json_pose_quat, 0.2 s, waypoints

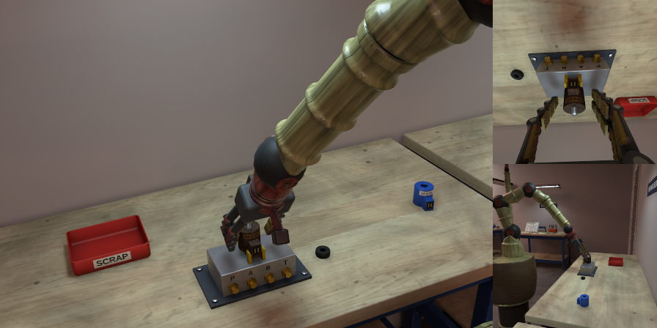R 614 -6 116, 53 -19 -83, 35 93 1, 73. Camera -47 556 720, 68 -58 -46, -67 -74 -5
{"arm": {"position": [0.614, -0.006, 0.116], "rotation": [0.289, 0.173, 0.940, -0.050], "gripper": 0.073}}

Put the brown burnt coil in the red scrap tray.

{"arm": {"position": [0.615, -0.008, 0.112], "rotation": [0.292, 0.173, 0.939, -0.050], "gripper": 0.034}}
